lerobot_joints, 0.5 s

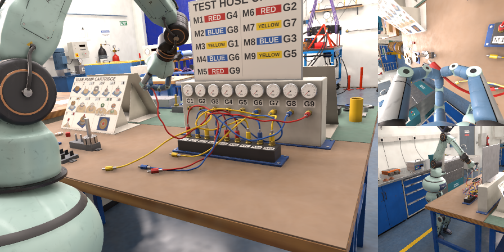R joints 8 17 111 60 55 74, 484 108 1051, 20 67 -71, -46 -58 -68, 3, tips 0 -9 130, 10 1 134, -9 1 134. Torso joints 280. Base. Camera -315 -592 1179, 80 55 -25, 55 -83 -9
{"j1.pos": 7.9, "j2.pos": 17.3, "j3.pos": 110.6, "j4.pos": 59.7, "j5.pos": 54.9, "j6.pos": 73.8, "grip.pos": 2, "thumb_x.pos": 0.0, "thumb_y.pos": -8.9, "thumb_z.pos": 129.8, "index_x.pos": 9.7, "index_y.pos": 1.4, "index_z.pos": 133.9, "middle_x.pos": -9.2, "middle_y.pos": 0.9, "middle_z.pos": 134.3, "t1.pos": 280.0, "forward.pos": 0.0, "left.pos": 0.0, "turn_left.pos": 0.0}

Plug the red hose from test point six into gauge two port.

{"j1.pos": 8.5, "j2.pos": 21.2, "j3.pos": 108.1, "j4.pos": 70.3, "j5.pos": 46.8, "j6.pos": 84.3, "grip.pos": 0, "thumb_x.pos": 0.0, "thumb_y.pos": -6.1, "thumb_z.pos": 128.6, "index_x.pos": -4.3, "index_y.pos": -2.6, "index_z.pos": 124.8, "middle_x.pos": 5.7, "middle_y.pos": -3.1, "middle_z.pos": 124.4, "t1.pos": 280.0, "forward.pos": 0.1, "left.pos": 0.0, "turn_left.pos": 0.0}
